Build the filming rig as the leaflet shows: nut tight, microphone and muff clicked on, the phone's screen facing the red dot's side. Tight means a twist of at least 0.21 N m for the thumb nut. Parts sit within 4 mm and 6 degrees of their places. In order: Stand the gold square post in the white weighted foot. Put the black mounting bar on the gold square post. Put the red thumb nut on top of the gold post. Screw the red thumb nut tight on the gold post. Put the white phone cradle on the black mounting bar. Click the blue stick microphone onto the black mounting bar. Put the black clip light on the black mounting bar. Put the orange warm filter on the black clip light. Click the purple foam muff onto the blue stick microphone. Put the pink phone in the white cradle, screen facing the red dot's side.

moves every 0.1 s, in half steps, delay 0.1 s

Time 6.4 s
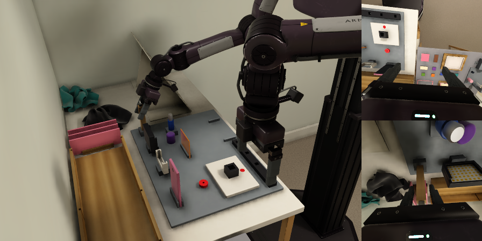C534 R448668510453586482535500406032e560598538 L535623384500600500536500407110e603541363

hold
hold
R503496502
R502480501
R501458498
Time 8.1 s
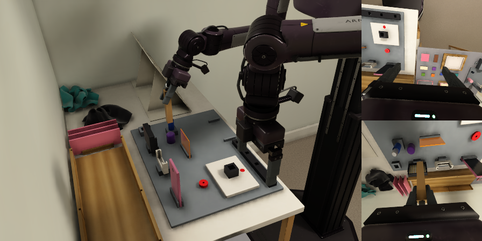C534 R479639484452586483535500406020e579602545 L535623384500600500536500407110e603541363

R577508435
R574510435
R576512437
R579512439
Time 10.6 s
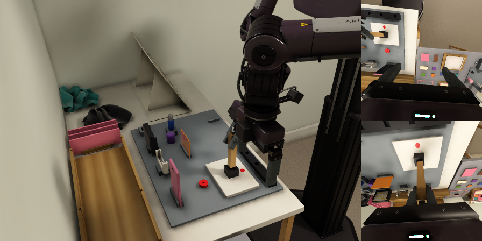C534 R527655442453586482535500406020e562598538 L535623384500600500536500407110e603541363

hold
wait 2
R502500504
R501500506
R501502506
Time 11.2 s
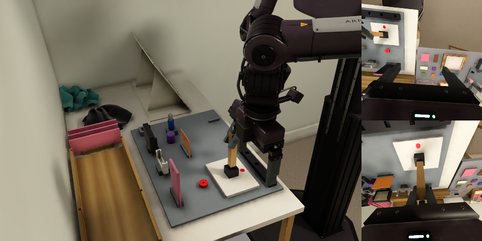C534 R527655443453586482535500406020e562598539 L535623384500600500536500407110e603541363

R501506506 L502498504
R502506504
R500504503
R500504503
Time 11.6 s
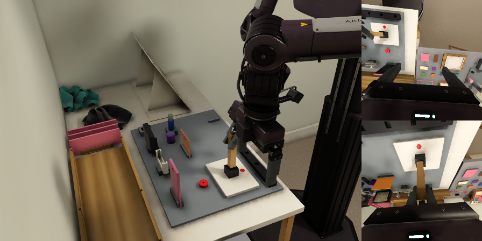C534 R527656443453586482535500406020e563599539 L535623384500600500536500407110e603541363

R502504504
R505502504
hold
R503500502
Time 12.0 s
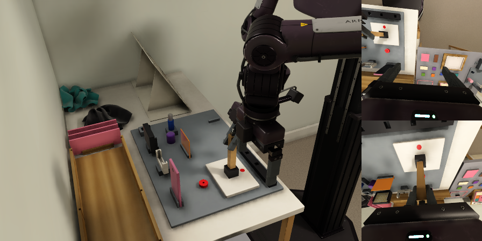C534 R527657443453586482535500406020e563599539 L535623384500600500536500407110e603541363

hold
R502502501
R502504501
R502508501
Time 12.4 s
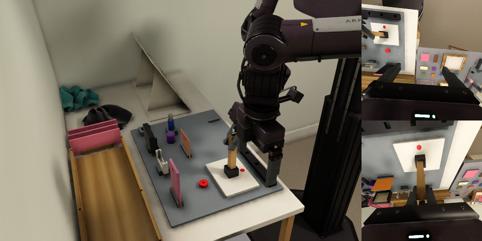C534 R527657443452586483535500406020e563599539 L535623384500600500536500407110e603541363

R500514503
R502496504
hold
hold
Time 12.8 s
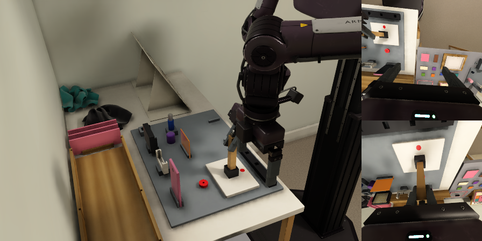C534 R527658443453586482535500406020e564599539 L535623384500600500536500407110e603541363

hold
hold
hold
R502496504
R502492504
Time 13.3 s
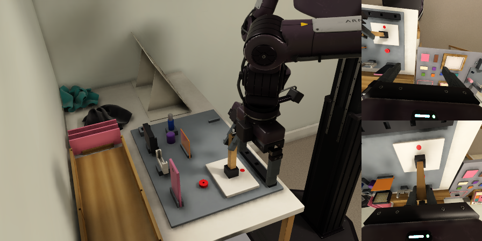C534 R527657443453586482535500406020e563599539 L535623384500600500536500407110e603541363

R502492504
hold
hold
hold
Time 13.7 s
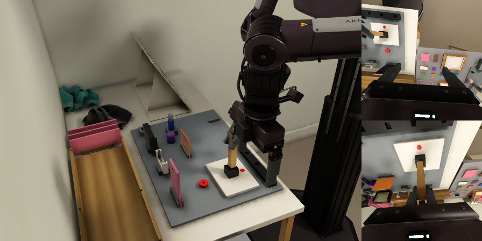C534 R528657443453586482535500406020e563599539 L535623384500600500536500407110e603541363

hold
R500498500
R498498499
R497500500
hold
R502502501
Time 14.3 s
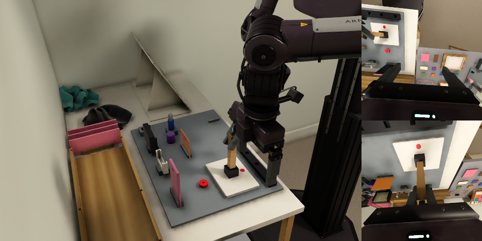C534 R527657443453586482535500406020e563599539 L535623384500600500536500407110e603541363

R503502502
hold
hold
R500500503
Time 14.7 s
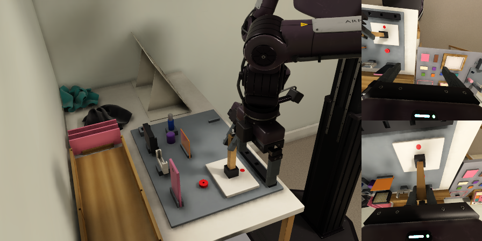C534 R527657443453586482535500406020e563599539 L535623384500600500536500407110e603541363

hold
hold
R502502501
R502506501
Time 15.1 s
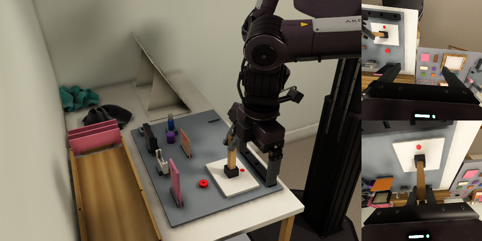C534 R527658443453586482535500406020e564599539 L535623384500600500536500407110e603541363

R500508503
R500508503
R499510502
R500510500
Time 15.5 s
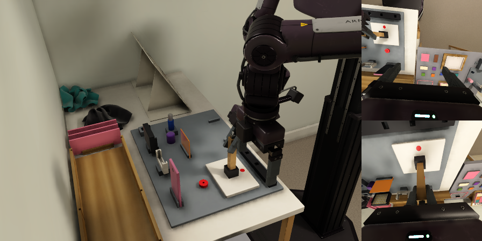C534 R527660443453586482535500406020e564599538 L535623384500600500536500407110e603541363

R502508501
R500508503
R500508503
R500508503
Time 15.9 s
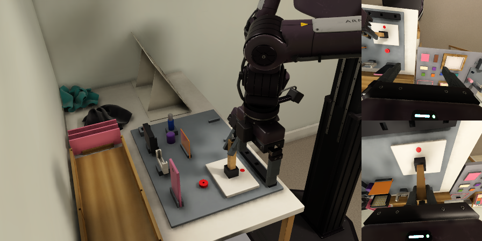C534 R527663443453587483535500406020e566600538 L535623384500600500536500407110e603541363

R500508503
R500508503
R500506503
R499504502
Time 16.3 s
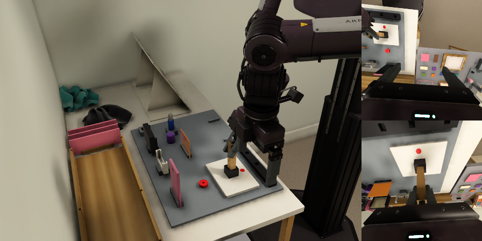C534 R527665443453586482535500406020e567600538 L535623384500600500536500407110e603541363

hold
hold
hold
R499500502497500500514
R499500502497500500508
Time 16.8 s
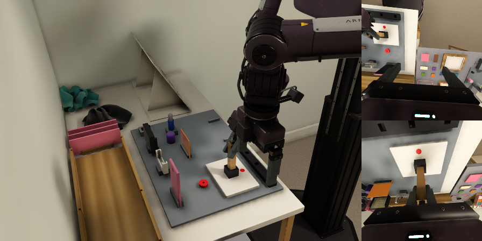C534 R527665443453587483535500406020e567600537 L535623384500600500536500407110e603541363

hold
hold
R502500501
hold
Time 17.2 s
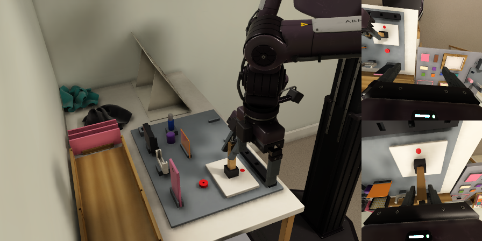C534 R527665443453586482535499406034e567600538 L535623384500600500536500407110e603541363

hold
hold
R502490504
R503472502
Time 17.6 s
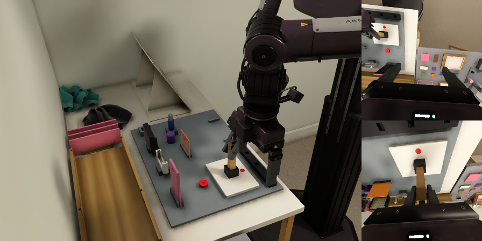C534 R527665443453586482535499406028e567600538 L535623384500600500536500407110e603541363

R500452503
R498436503
R495432511 L503496512500500500460
R487436525501500498500 L508490526500500500460e492492501
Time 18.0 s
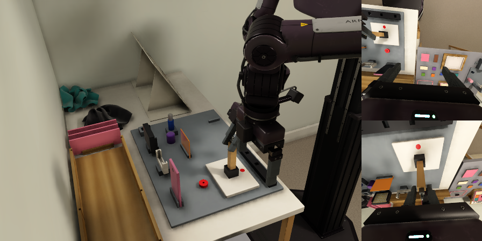C534 R527656443453586481535499406028e563599539 L535623384500600500536500407110e603541363

R476444547501500498512 L513486547500500500460e490482500
R460450568501500498500 L516482569e482470501
R453454582502500497500 L521484587e471468506
R451458588 L522486598500500500460e463466510
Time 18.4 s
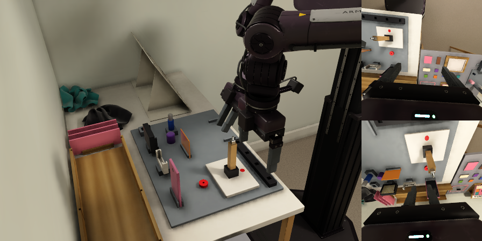C534 R521643452454587482535499406029e560597549 L537621393500600500536500407101e601537363

R451466588501502498500 L524494599500502500460e454462516
R446474587501500496500 L522506598500504500472e443460523
R445480586 L522516598501516498500e432476535
R445482589501502498500 L524522597502534494500e432500542
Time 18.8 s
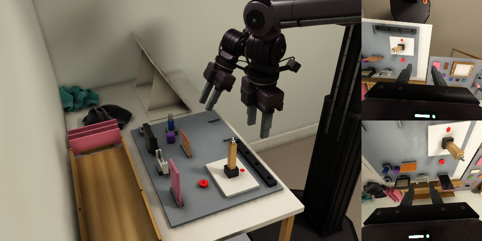C534 R509635471457589482536499407040e573598559 L542620415500600500534500406044e591529366

R444484590503502500500 L525532595502548494500e430516548
R444488593502502497500e564512440 L523544591500554493500e430526555
R448488595e551504423 L522552585500558493500
R454488590501500498500 L525564578500560493500
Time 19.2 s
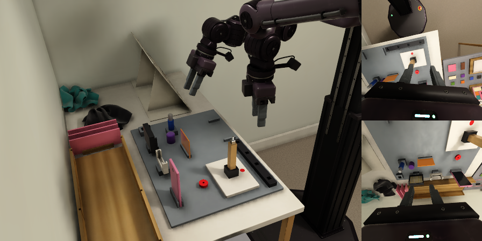C534 R497632491459590484535499406040e592601551 L547628436505600499501499400044e576531377

R463494574 L527578562499562492500
R472494552503502500500 L517584547499564492500
R484498528 L513590537498564493500
R495498511 L510592530496562495500
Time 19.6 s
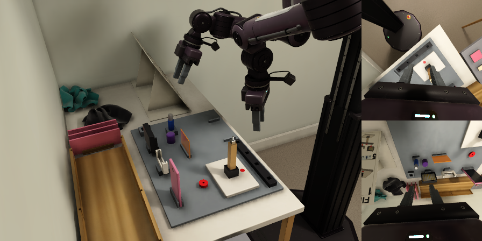C534 R489631507460590484536499407040e596601536 L551642449510599495460500408044e564541393

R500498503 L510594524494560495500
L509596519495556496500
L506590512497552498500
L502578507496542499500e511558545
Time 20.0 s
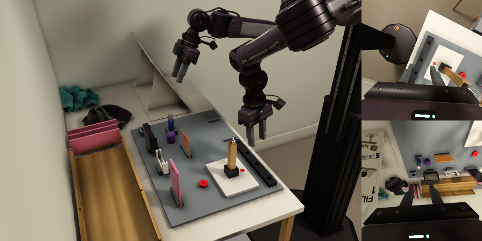C534 R488630509460591485535500406040e596601536 L553666456511598486419500441044e559553409

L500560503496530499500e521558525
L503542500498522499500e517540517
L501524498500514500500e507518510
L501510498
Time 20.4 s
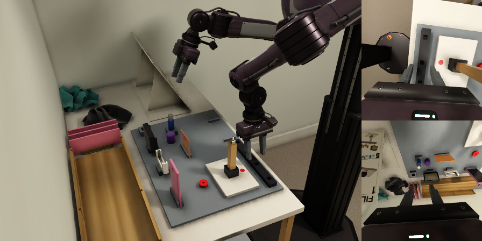C534 R487630509460591485535500406040e596601536 L553681457508598481407500463044e562564417

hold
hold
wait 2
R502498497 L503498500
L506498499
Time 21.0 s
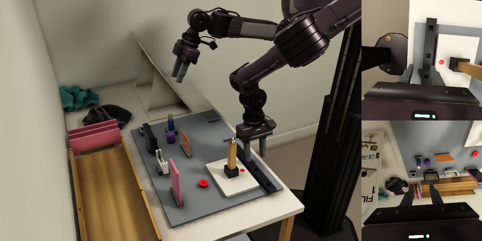C534 R487630509460591485535500406040e596601536 L553682457507598481406500465044e562564417

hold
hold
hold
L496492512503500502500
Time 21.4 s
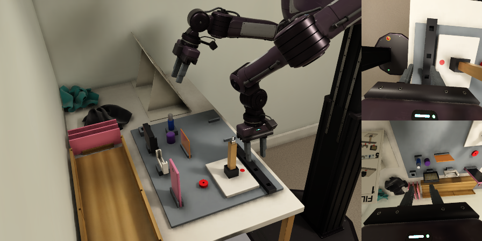C534 R487630509460591485535500406040e596601536 L553682457507598481406500465044e562564417

L487486525508500503500
L474488543512498504500
L463494554517498507500
L463504554519500509500
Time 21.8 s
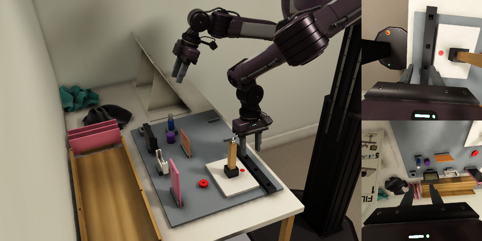C534 R487630509460591485535500406040e596601536 L548680464505599488406500465044e562564418

L466510550517500507500
L477512538512498504500
L488510523508498503500
L495506511
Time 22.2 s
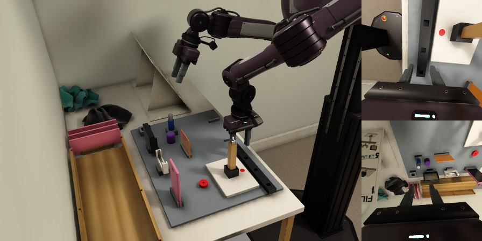C534 R487630509460591485535500406040e596601536 L542682474501600498407500464044e562566421

hold
hold
hold
L503506500502502501500
L502516501
